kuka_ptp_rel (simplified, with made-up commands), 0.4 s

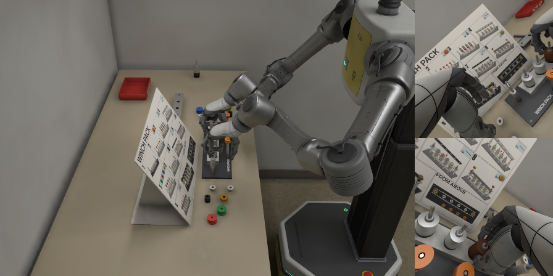R joints 36 17 -56 105 4 -96 73, 598 -20 67, 0 0 -100, 99 -13 0, 29, tips 15 29 134, 26 74 135, 7 73 136, -11 43 71. L joints 45 68 -65 131 32 -64 68, 568 228 151, 0 0 -100, -97 25 0, 51, tips 13 -17 134, 26 -85 136, 7 -85 135, -11 -43 71. Torso joints 773. Base. Camera 582 1278 988, 3 -80 -59, -100 -3 0

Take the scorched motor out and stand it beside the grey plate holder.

R: GRIP(10.6)
R: SET_thumb({thumb_x 0.2, thumb_y 13.1, thumb_z -3.8})
R: SET_index({index_x -0.7, index_y -5.7, index_z -1.7})
R: SET_middle({middle_x 0.0, middle_y -7.0, middle_z -2.6})
R: SET_ring({ring_x 0.0, ring_y 0.0, ring_z -3.2})
L: GRIP(51.5)
